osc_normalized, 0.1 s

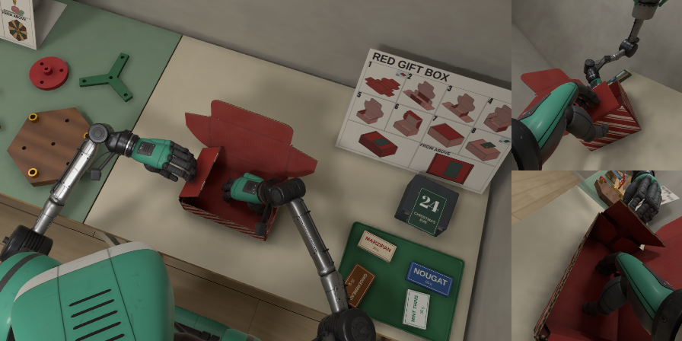R 488 -69 16, 1 1 -100, 11 99 1, 73, tips 15 2 124, 21 90 125, 4 89 125, -12 91 122, -28 91 108. L 474 93 99, 2 -64 -77, -2 77 -64, 48, tips 15 -16 124, 21 -79 125, 4 -79 125, -12 -79 122, -27 -81 109. Base. Camera 91 -219 1226, 38 12 -92, 34 -94 2

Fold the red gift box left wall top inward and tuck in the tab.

[0.000, 0.000, 0.000, 0.000, 0.000, 0.000, -0.48, 0.000, 0.000, 0.000, 0.000, 0.000, 0.000, 0.000, 0.000, 0.000, 0.000, 0.000, 0.000, 0.000, 0.000, 0.000, -0.002, -0.044, -0.031, 0.023, 0.012, -0.003, -0.01, 0.000, 0.000, 0.000, -0.001, 0.004, 0.006, 0.000, 0.000, 0.000, 0.000, 0.000, 0.000, 0.000, 0.000, 0.000, 0.000, 0.000, 0.000]
